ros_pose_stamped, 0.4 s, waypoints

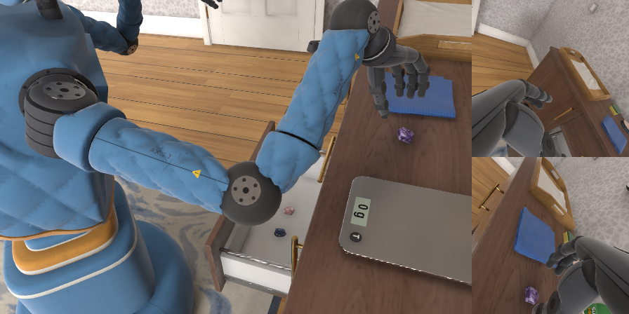R 726 -370 523, 16 -24 -96, 93 37 6, 57, tips 16 10 124, 27 84 124, 6 84 124, -16 84 121. L 552 189 607, 33 -88 -35, -84 -44 31, 96, tips 17 13 122, 29 -106 123, 6 -107 125, -18 -107 121. Camera 238 -830 950, 24 71 -66, 91 -40 -9
right_pose: {position: {x: 0.7255, y: -0.3704, z: 0.5232}, orientation: {x: 0.560, y: 0.815, z: -0.054, w: 0.136}}
right_gripper: {position: 0.0572}
right_thumb: {thumb_x: 0.0162, thumb_y: 0.0101, thumb_z: 0.1237}
right_index: {index_x: 0.0269, index_y: 0.0839, index_z: 0.1243}
right_middle: {middle_x: 0.0056, middle_y: 0.0836, middle_z: 0.1243}
right_ring: {ring_x: -0.0159, ring_y: 0.0840, ring_z: 0.1208}
left_pose: {position: {x: 0.5524, y: 0.1894, z: 0.6066}, orientation: {x: 0.745, y: -0.348, z: 0.405, w: 0.399}}
left_gripper: {position: 0.0960}
left_thumb: {thumb_x: 0.0168, thumb_y: 0.0126, thumb_z: 0.1220}
left_index: {index_x: 0.0291, index_y: -0.1059, index_z: 0.1235}
left_middle: {middle_x: 0.0056, middle_y: -0.1069, middle_z: 0.1246}
left_ring: {ring_x: -0.0180, ring_y: -0.1070, ring_z: 0.1210}

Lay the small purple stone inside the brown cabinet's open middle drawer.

right_pose: {position: {x: 0.7336, y: -0.3823, z: 0.5124}, orientation: {x: 0.561, y: 0.814, z: -0.056, w: 0.138}}
right_gripper: {position: 0.0571}
right_thumb: {thumb_x: 0.0164, thumb_y: 0.0105, thumb_z: 0.1237}
right_index: {index_x: 0.0267, index_y: 0.0841, index_z: 0.1243}
right_middle: {middle_x: 0.0056, middle_y: 0.0838, middle_z: 0.1243}
right_ring: {ring_x: -0.0156, ring_y: 0.0834, ring_z: 0.1209}
